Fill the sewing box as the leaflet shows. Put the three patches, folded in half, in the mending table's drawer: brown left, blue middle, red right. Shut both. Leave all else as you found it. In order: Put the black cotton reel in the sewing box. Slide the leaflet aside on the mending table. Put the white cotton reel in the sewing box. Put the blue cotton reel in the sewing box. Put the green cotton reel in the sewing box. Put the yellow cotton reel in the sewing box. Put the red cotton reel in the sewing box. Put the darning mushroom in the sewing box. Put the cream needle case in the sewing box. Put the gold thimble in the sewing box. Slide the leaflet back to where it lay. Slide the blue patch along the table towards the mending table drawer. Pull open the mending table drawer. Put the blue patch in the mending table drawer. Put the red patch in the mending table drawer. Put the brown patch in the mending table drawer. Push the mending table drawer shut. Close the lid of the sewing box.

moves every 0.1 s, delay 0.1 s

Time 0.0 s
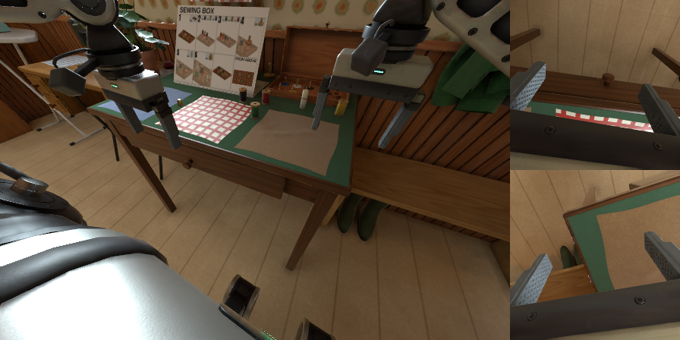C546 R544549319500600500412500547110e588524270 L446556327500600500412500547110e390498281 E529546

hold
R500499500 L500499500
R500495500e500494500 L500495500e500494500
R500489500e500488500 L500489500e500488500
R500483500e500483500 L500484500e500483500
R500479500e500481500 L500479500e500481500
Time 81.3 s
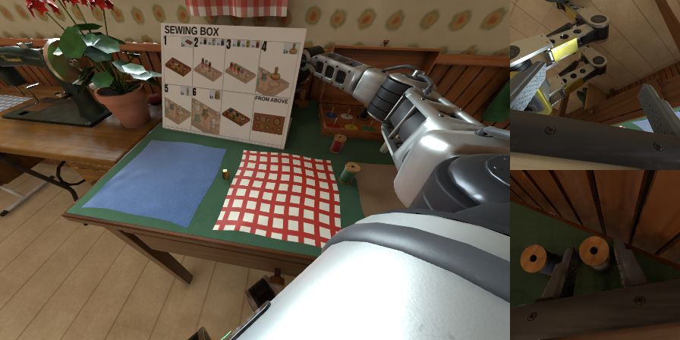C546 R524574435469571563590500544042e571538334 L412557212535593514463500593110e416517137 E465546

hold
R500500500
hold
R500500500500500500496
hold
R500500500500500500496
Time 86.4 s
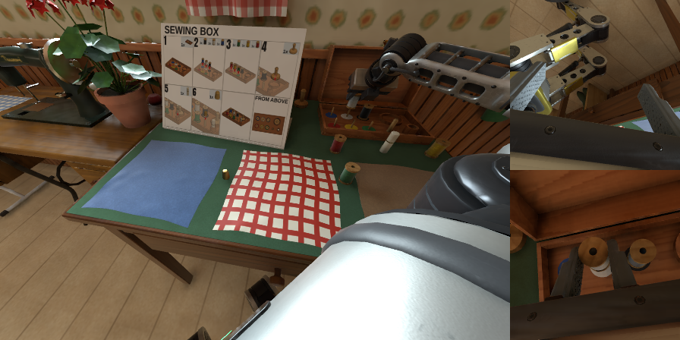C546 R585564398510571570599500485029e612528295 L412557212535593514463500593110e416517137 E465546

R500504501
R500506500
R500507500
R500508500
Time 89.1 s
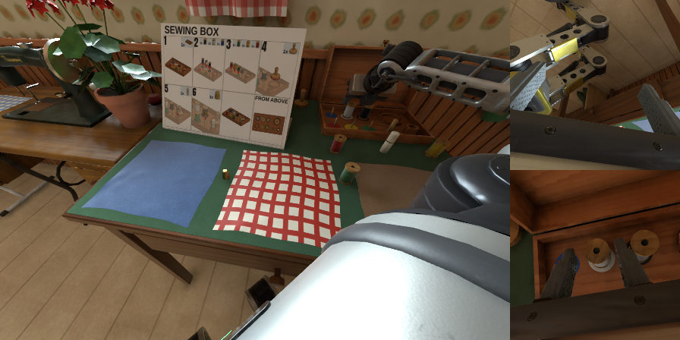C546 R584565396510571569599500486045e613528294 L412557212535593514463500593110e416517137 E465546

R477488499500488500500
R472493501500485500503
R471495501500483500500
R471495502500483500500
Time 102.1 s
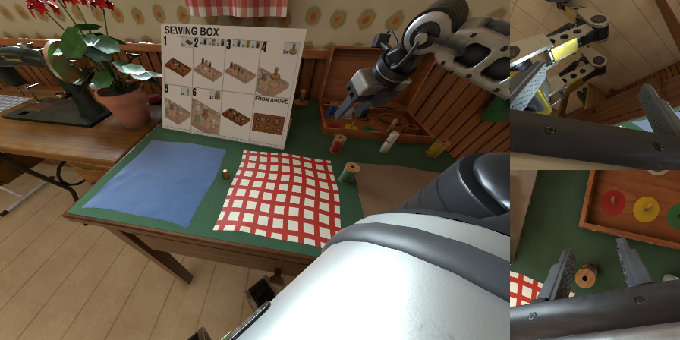C546 R563560357487591539595500531053e616531284 L412557212535593514463500593110e416517137 E465546

R494502467490488496500
R495502467490488496500
R495503466490489496500
R494506464491493495500
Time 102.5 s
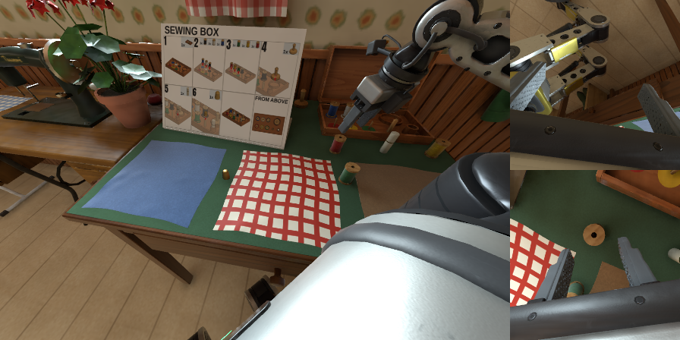C546 R561561344487596524588500547053e617530282 L412557212535593514463500593110e416517137 E465546

R493509462492496495504e501501495
R493511464492499496500e502502494
R495511468493500497500e501499493
R496509477495500497500e501498496
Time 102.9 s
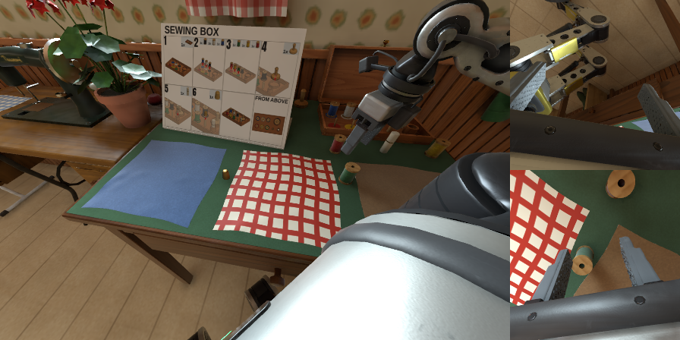C546 R558564328493599512585500553057e617530280 L412557212535593514463500593110e416517137 E465546

R498505487497500498500e500499499
R499502494e500501500
R500500498499500500503
R500500500
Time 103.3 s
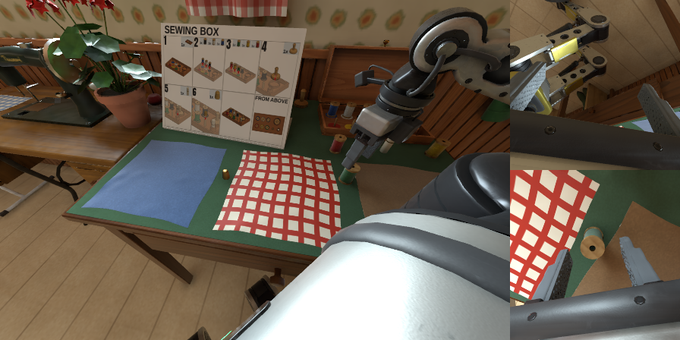C546 R557567321496600507585500553057e618530278 L412557212535593514463500593110e416517137 E465546

R500500501500500500496
hold
hold
R499502500
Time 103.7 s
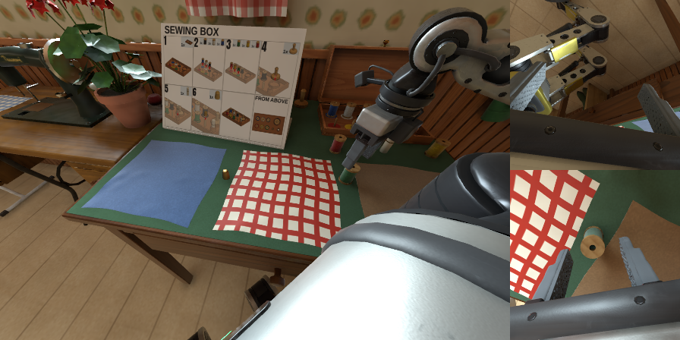C546 R557567321496600506585500553056e618530279 L412557212535593514463500593110e416517137 E465546

R499504500500500500497
R500507499500500500507
R500510499500500500497
R500513499
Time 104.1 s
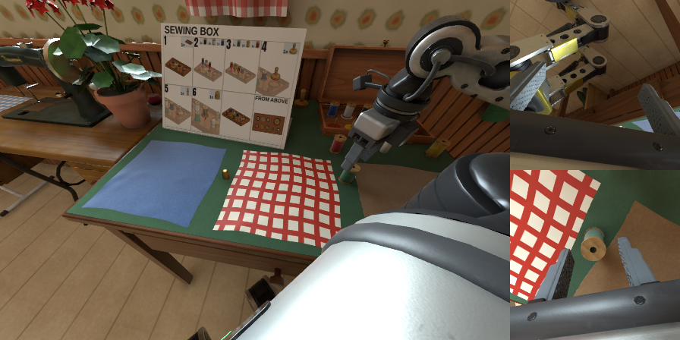C546 R557569320496600506585500553053e618530278 L412557212535593514463500593110e416517137 E465546

R500514499500500500497
R500513499
R500511499
R500508499
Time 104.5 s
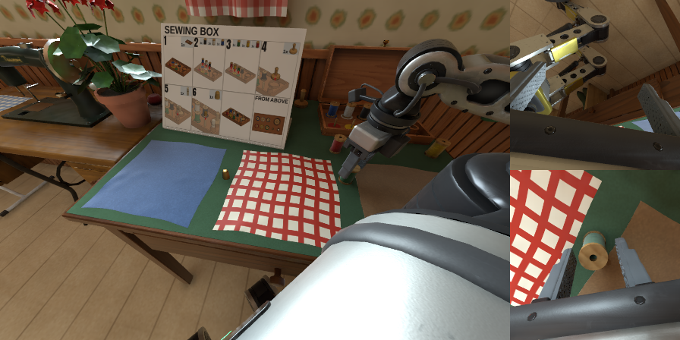C546 R557575320496600506585500553047e618529276 L412557212535593514463500593110e416517137 E465546

R500505500
hold
R500500500500500500503
hold
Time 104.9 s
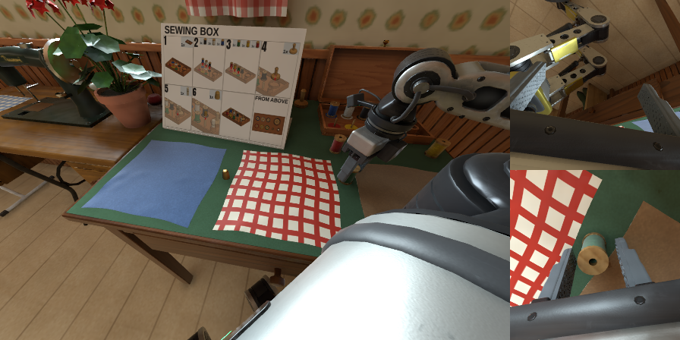C546 R557577320496600506585500553047e618529275 L412557212535593514463500593110e416517137 E465546

R500500500500500500496
hold
hold
R500500500500500500496
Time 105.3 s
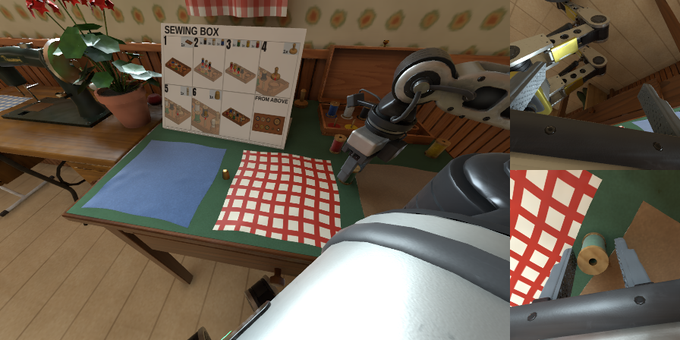C546 R557577320496600506585500553046e618529275 L412557212535593514463500593110e416517137 E465546

hold
R500500500500500500496
hold
R500500500500500500496
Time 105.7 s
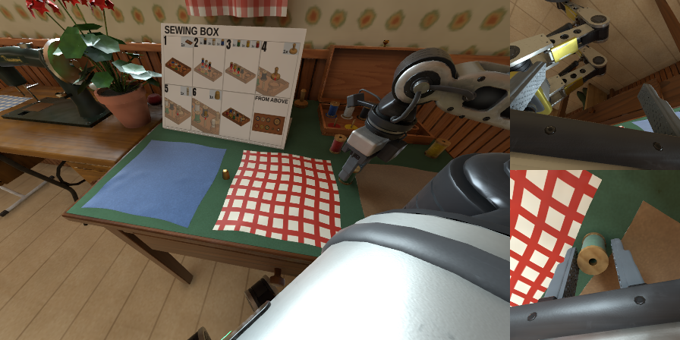C546 R557577320496600506585500553038e618529275 L412557212535593514463500593110e416517137 E465546

hold
R500500500500500500496
hold
R500500500500500500496
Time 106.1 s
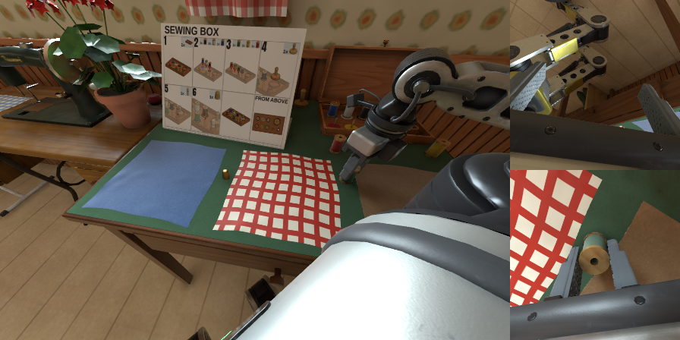C546 R557577320496600506585500553030e618529275 L412557212535593514463500593110e416517137 E465546

hold
R500500500500500500496
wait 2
R500496500
R501490501
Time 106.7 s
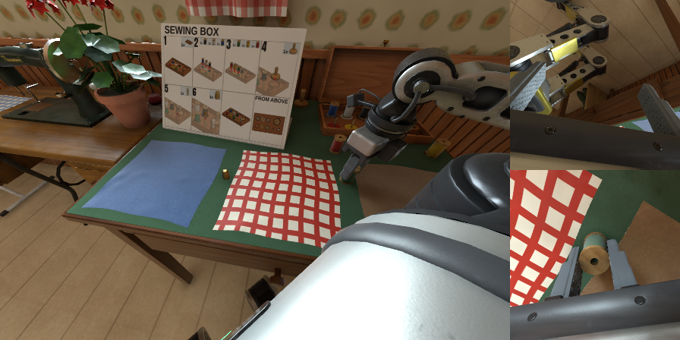C546 R557576320496600506585500553029e618529275 L412557212535593514463500593110e416517137 E465546

R502482502
R503477505500502500500e500504506
R508477512500505500500e499503508
R513480519500507500500e498500509
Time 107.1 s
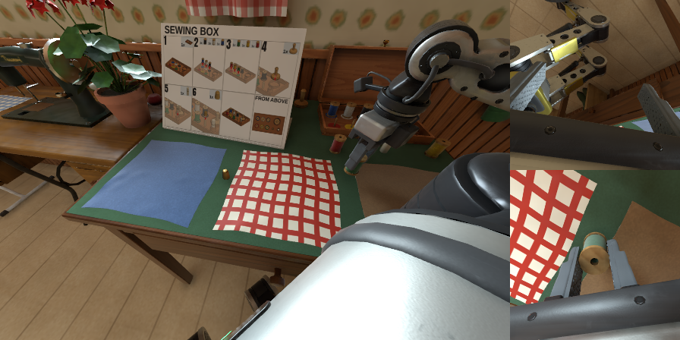C546 R559567323496600507587500550029e618529278 L412556212535593514463500593110e416517137 E465546

R518484526500510500500e498495508
R522488530500512500500e498490506
R523490532500513500500e498490507
R522490532501513500500e497496511
